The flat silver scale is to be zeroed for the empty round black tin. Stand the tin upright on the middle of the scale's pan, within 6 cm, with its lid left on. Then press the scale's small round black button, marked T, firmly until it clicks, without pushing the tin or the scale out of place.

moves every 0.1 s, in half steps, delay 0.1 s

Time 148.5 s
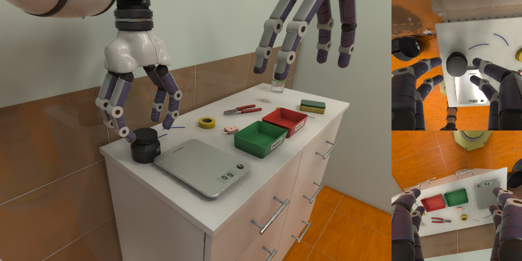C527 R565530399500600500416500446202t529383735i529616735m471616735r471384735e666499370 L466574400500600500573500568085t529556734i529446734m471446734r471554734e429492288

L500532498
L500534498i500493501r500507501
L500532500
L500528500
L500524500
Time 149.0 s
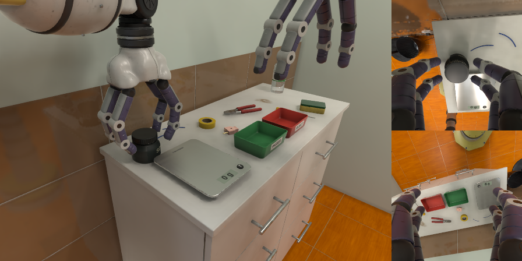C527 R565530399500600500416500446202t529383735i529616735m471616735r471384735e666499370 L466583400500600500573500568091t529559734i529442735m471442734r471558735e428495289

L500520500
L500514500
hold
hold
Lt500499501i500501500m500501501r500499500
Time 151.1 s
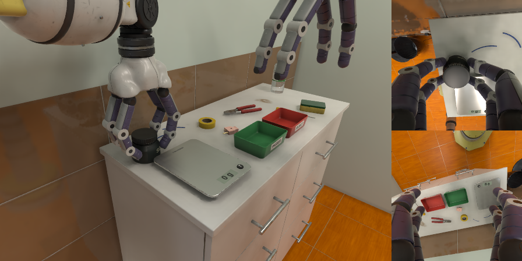C527 R565530399501600500416500446202t529383735i529616735m471616735r471384735e666499370 L466587400500600500573500568057t530540734i529458734m471457734r471540734e427496289

hold
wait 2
Rt500502501i500499500m500499500r500501500
Rt500533512i500488506m500488506r500512506
Rt500585516i500452515m500452515r500548515
Rt500627499i500420515m500420515r500580515
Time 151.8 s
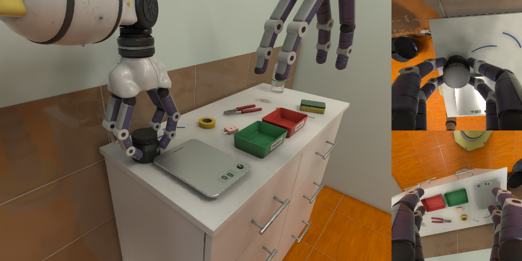C527 R565530399500600500416500446180t529404743i529610738m471610738r471390738e666499370 L466587400500600500573500568055t530540734i529459734m471458734r471539734e427496289

Rt500644461i500421508m500421508r500579508
Rt500595460i500452501m500452501r500548501
Rt500544473i500481499m500481499r500519499
Rt500513491i500474499m500494500r500506500
Rt495508493i500466493m500491494r500509494
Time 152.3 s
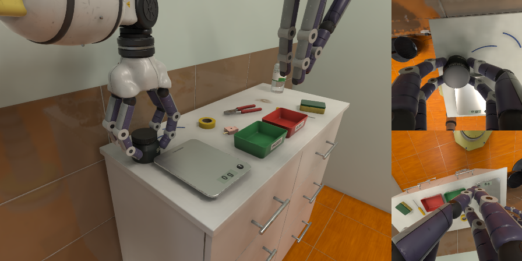C527 R565530399500600500416500446000t529539729i529556752m471526750r471474750e666499370 L466587400500600500573500568055t530540734i529459734m471458734r471539734e427496289

Rt488492501i500456473m500485473r500515473
Rt478475503i500462442m500491443r500509443
Rt477468503i500472433m500503434r500497434
Ri500477440m500504456r500496456
Rt492485500i500502479m500505478r500495478
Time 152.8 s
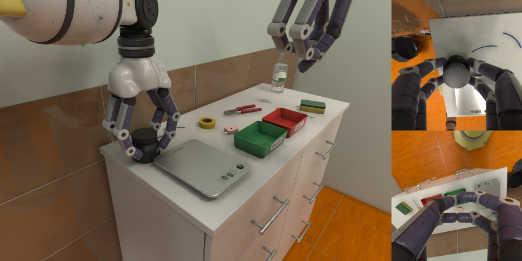C527 R565529399500600500416500446000t506508733i529517691m471513687r471487687e666499370 L466587400500600500573500568055t530540734i529459734m471458734r471539734e427496289

Ri500504495m500504494r500496494
Rt497497500i500501495m500503495r500497495
Rt499499501r500498498 L500498500
Rt500499502i500499496 L500488500
Rt500501500 L500478500
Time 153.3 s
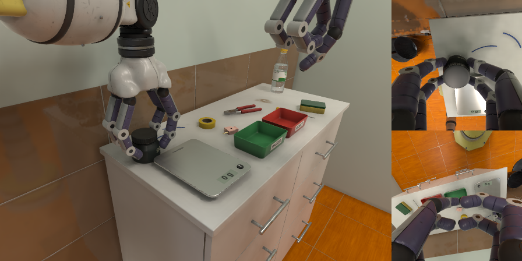C527 R565530399501600500416500446000t500498734i529519675m471517673r471482673e666499370 L466587400500600500573500568055t530540734i529459734m471458734r471539734e427496289

Ri500499499 L500472500e502496498
L500472500
Rt500501501i500499499 L500472500
Rt500501501 L502472500
L506474497
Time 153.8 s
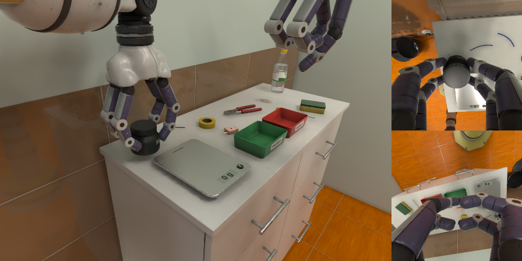C527 R565530399501600500416500446000t500499735i529519674m471517673r471482673e666499370 L466580400500600501573499568055t530540734i529459734m471458734r471539734e428495288

L508478497
L510482497
L512482497
L516484497
L520486494
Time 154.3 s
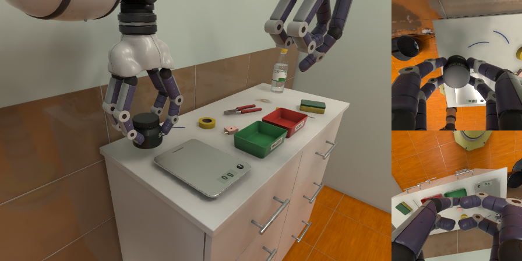C527 R565530399501600500416500446000t500500735i529518673m471517673r471482673e666499370 L469574399500600501573499568055t530540734i529459734m471458734r471539734e430492288

L526488494
L529492491e504498504
L535494491e497510506
L537498489e491518509
L541498488e499508508
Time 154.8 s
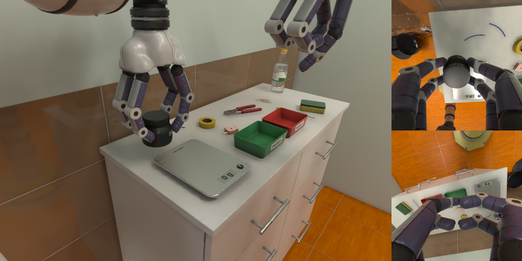C527 R565530399501600500416500446000t500500735i529518673m471517673r471482673e666499370 L476572397500600501573500568055t530540734i529459734m471458734r471539734e431491288

L545498490e507498507
L549500489e511494507
L549504487e513492507
L547506488e511494507
L545504486e509496507
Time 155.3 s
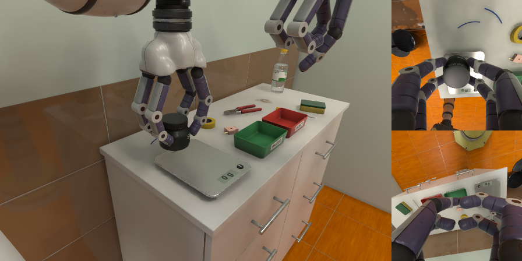C527 R565530399501600500416500446000t500500735i529518673m471517673r471482673e666499370 L489573394499600501573500568055t530540734i529459734m471458734r471539734e432491290

L545506488e503506510
L543508488e497516514
L537510491e497518516
L531510491e497518514
L527512491e495518513
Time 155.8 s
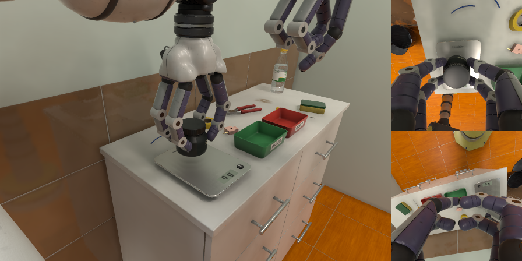C527 R565530399501600500416500446000t500500735i529518673m471517673r471482673e666499370 L500575390499600501573500568055t530540734i529459734m471458734r471539734e433492292

L521514492e495514509
L516514495e497512508
L512512497e499510508
L508512497e499508506
L504512498
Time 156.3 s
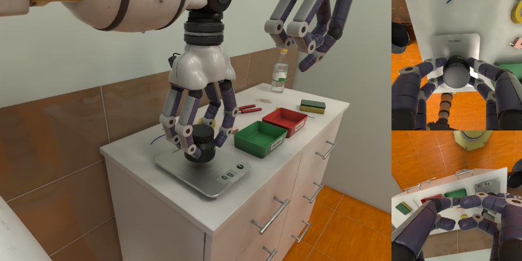C527 R565530399501600500416500446000t500500735i529518673m471517673r471482673e666499370 L504578389500600500573500568055t530540734i529459734m471458734r471539734e433495295

L502510500t499485496i501521494m501521495r501481495
L500510502
L500510502
L500510500i501521494m501521494r501481495
L500508500i501521494m501521494r501481495
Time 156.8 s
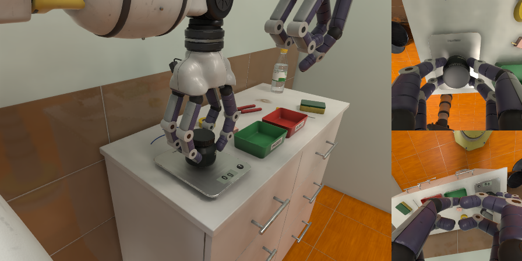C527 R565530399501600500416500446000t500500735i529518673m471517673r471482673e666499370 L505581389500600500573500568055t530540734i529459734m471458734r471539734e432496295

L500506500i501521494m501521494r501481495
Li501521494m501521495r501481495
Li501521494m501521495r501481495
Li501521494m501521495r501481495
Li501521494m501521495r501481495
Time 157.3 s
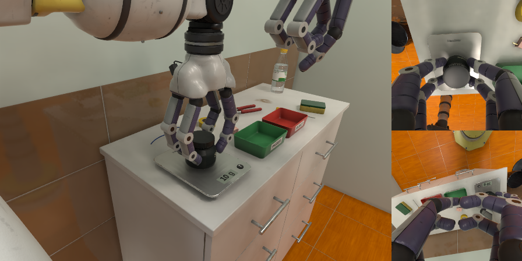C527 R565530399500600500416500446000t500500735i529518673m471517673r471482673e666499370 L505583389500600500573500568055t530540734i529459734m471458734r471539734e432497296

Lt499489497i501515496m501515496r501487496
Lt500497499i500504499m500504499r500496499
Lt500501500i500499500m500499500r500501500
Lt500503500i500497500m500497500r500503500
Lt500506500i500495500m500495500r500506500
Lt500519500i500482500m500482500r500520500
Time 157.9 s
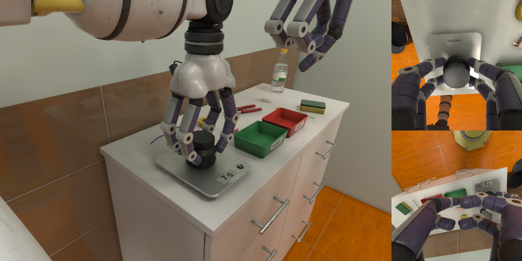C527 R565530399501600500416500446000t500500735i529518673m471517673r471482673e666499370 L505583389500600500573500568059t530542734i529457734m471455734r471541734e432497296

Lt500522500i500478500m500479500r500524500
Lt500516500i500483500m500485500r500518500
Lt500506500i500493500m500494500r500507500
hold
hold
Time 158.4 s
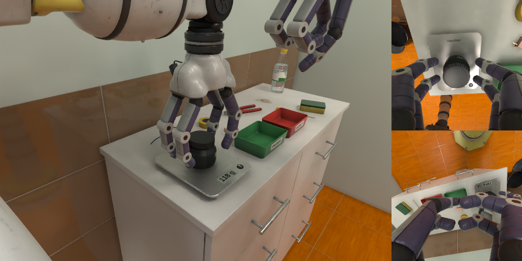C527 R565530399501600500416500446000t500500735i529518673m471517673r471482673e666499370 L505582389500600500573500568104t530565735i529435735m471435734r471565734e432497295

hold
L500482500
L500464498e504494498
L500450500e502496500
L498452500e502500504
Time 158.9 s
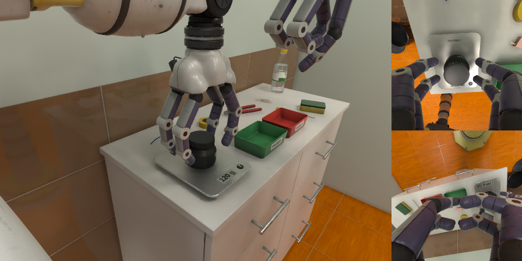C527 R565530399501600500416500446000t500500735i529518673m471517673r471482673e666499370 L505579389500600500573499568104t530565735i529435735m471435735r471565734e433496295

L498452500e502500504
L498454498e504500504
L496454498e504496502
L496458496e504494500
L491462495e504492496
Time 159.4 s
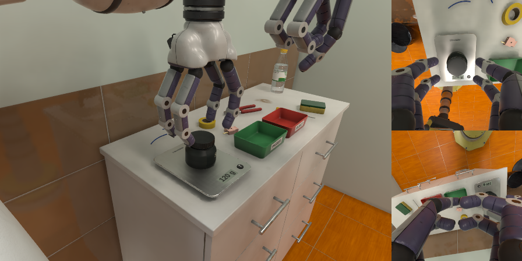C527 R565530399501600500416500446000t500500735i529518673m471517673r471482673e666499370 L504566388501600501573499568104t530565735i529435735m471435735r471565734e433495295

L489466493e501492494
L485472489
L483474488
L476478482
L472480480
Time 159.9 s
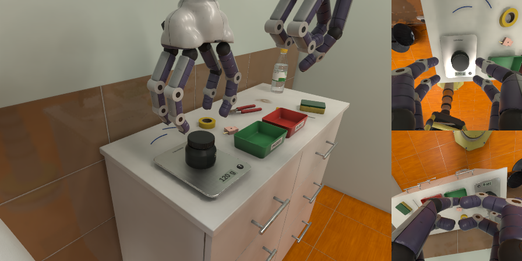C527 R565530398500600500416500446000t500500735i529518673m471517673r471482673e666499370 L501557386501600501573499568104t530565735i529435735m471435735r471565734e432493292

L466482475
L463484473e478504474
L457486470e473508470
L453488466e471508467
L446488461e468510461
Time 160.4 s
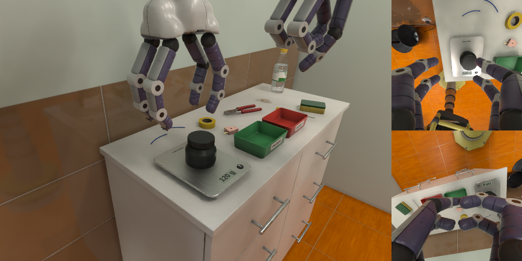C527 R565530399500600500416500446000t500500735i529518673m471517673r471482673e667499370 L492552380501600501573499568104t530565735i529435735m471435735r471565734e426494284

L442488457e466512457
L440490455e466514455
L438488456e468512455
L438490456e473506450
L436490456e481492442
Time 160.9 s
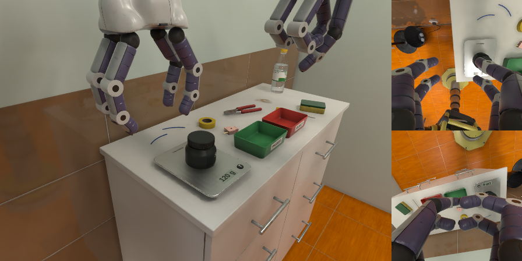C527 R565530398500600500416500446000t500500735i529518673m471517673r471482673e667499370 L476549369501600501574498568104t530565735i529435735m471435735r471565734e415497271

L440490455
L444490457
L448492461e488494453
L455494468e494488456
L474494478
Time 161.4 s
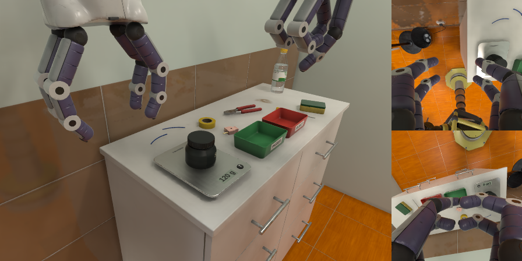C527 R565530399500600500416500446000t500500735i529518673m471517673r471482673e667499370 L460547358501600501573498568104t530565735i529435735m471435735r471565734e409498256

L489500493
hold
hold
R493506495500496500500e498496498
R485516491500492500500e497492494
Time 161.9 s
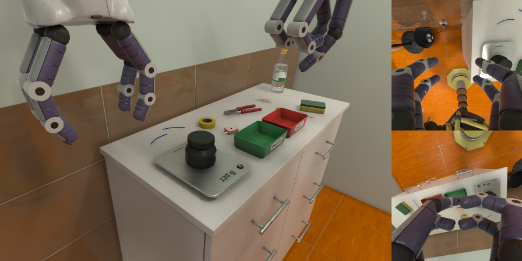C527 R565530399500600500416500446000t500500735i529518673m471517673r471482673e666499370 L457546355501600501573499568104t530565735i529435735m471435735r471565734e408497253

R479522490500490500500e497486490
R477520490500488500500e497484488
R477522486500486500500e497478486
R472526484500486502500e497478486
R470528485500486502500e495482486
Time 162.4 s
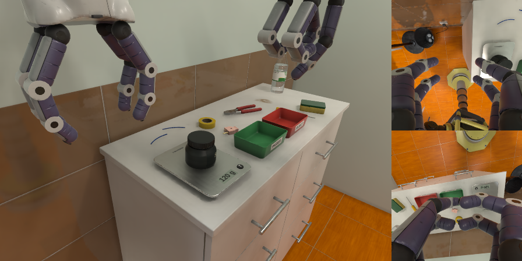C527 R560535396501600500422501438000t500500735i529518673m471517673r471482673e665495368 L456546355500600500573500568104t530565735i529435735m471435735r471565734e408497253

R471530487500484502500e491496495
R468532485500484502500
R466536483500484502500
R464538481500482502500
R466538481500482502500
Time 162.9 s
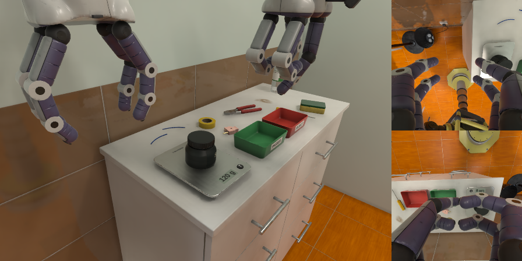C527 R551543392501600500432501427000t500500735i529518673m471517673r471482673e660495367 L457546355500600500573500568104t530565735i529435735m471435735r471565734e408497253

R466540483500482502500
R466540485500482502500e478516504
R466542485500480500500e478516502
R468542485500480500500e480518504
R469544487500482502500
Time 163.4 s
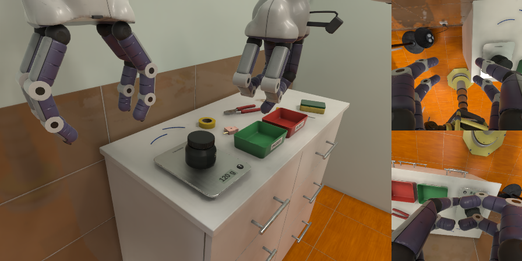C527 R542554388501600500446501416000t500500735i529518673m471517673r471482673e654500368 L456547355500600500573500568104t530565735i529435735m471435735r471565734e408497253

R473544486500482502500 L500500500
R477546488500482502500
R479546490500482502500
R483544492500486502500e493518507
R485542493500490502500
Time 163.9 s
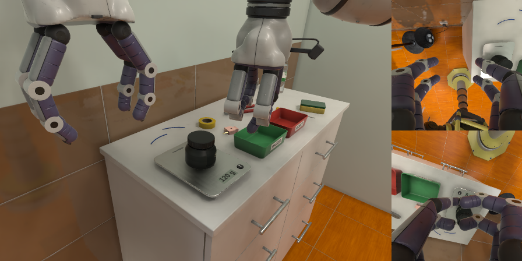C527 R535566385501600500461501408000t500500735i529518673m471517673r471482673e649507370 L456546355500600500573500568104t530565735i529435735m471435735r471565734e408497253

R487540493
R487540495
R492540497
R496538498500500500500
R498532500
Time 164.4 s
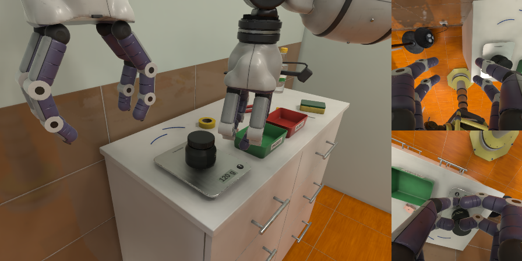C527 R532577383500600500465501406000t500500735i529518673m471517673r471482673e647512372 L456546355500600500573500568104t530565735i529435735m471435735r471565734e408497253

R498526500e505510506
R500518500e504500502
Re506500501
hold
hold
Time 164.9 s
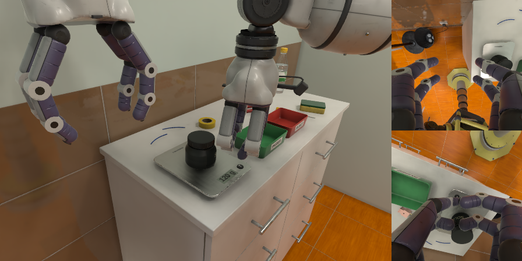C527 R531583383501600501465501406000t500500735i529518673m471517673r471482673e648514373 L456546355500600500573500568104t530565735i529435735m471435735r471565734e408497253

R500506500
R502512498
R502516498
R502516500
R500514502
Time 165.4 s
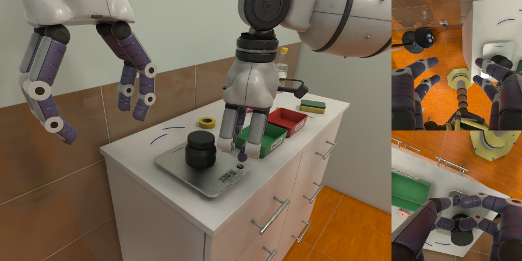C527 R532585383500600500465501406000t500500735i529518673m471517673r471482673e648515374 L456546355500600500573500568104t530565735i529435735m471435735r471565734e408497253

R500512502
R500510500
R500510500
R500510500
R500510500
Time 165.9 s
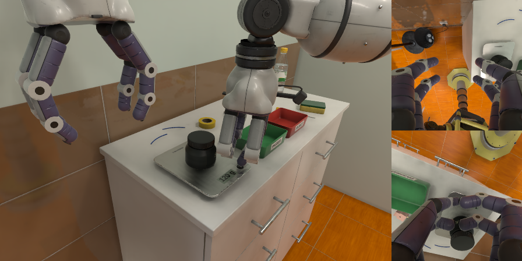C527 R532588383500600501466501406000t500500735i529518673m471517673r471482673e649517374 L456546355500600500573500568104t530565735i529435735m471435735r471565734e408497253

R500510500
hold
R500512498t501498501
R500514498
Rt501497501
Rt501497502
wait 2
R500506498t501496503
R500498498e500490496
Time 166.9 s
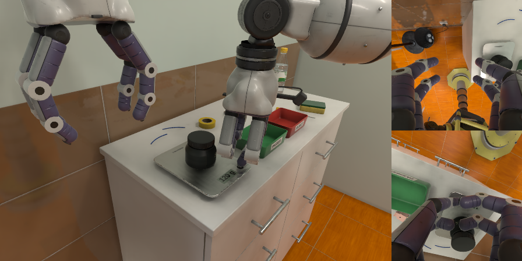C527 R532589383500600501465501406000t500501734i529518673m471517673r471482673e649518375 L456546355500600500573500568104t530565735i529435735m471435735r471565734e408497253

R500490498e497488494
R500482500t501497502
R500474500
R498466500t499501499
R498464498t499502498
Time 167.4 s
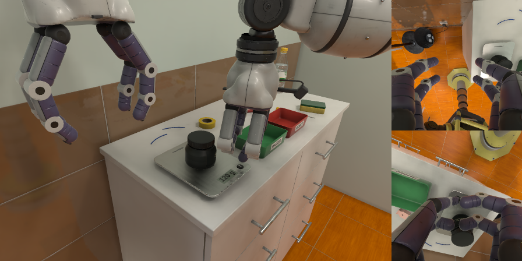C527 R532584383500600500465500406000t501498737i529518673m471517673r471482673e648515374 L456546355500600500573500568104t530565735i529435735m471435735r471565734e408497253

R500466500
R500468500
R500470500e497480490
R500482498
R500494500
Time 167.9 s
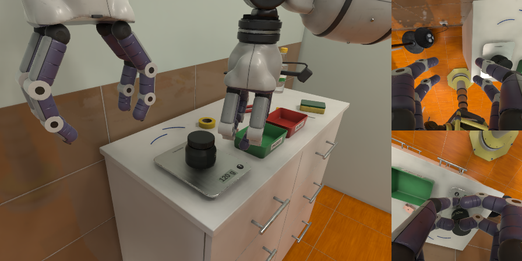C527 R532575383500600500465500406000t500500735i529518673m471517673r471482673e648512372 L456546355500600500573500568104t530565735i529435735m471435735r471565734e408497253

hold
hold
hold
hold
hold
hold
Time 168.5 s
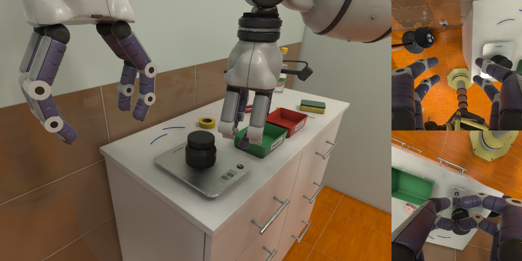C527 R532575383500600500466501406000t500500735i529518673m471517673r471482673e647511371 L456546355500600500573500568104t530565735i529435735m471435735r471565734e408497253

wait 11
R502488500
R504476502
R506468501
R508466503
R511464505
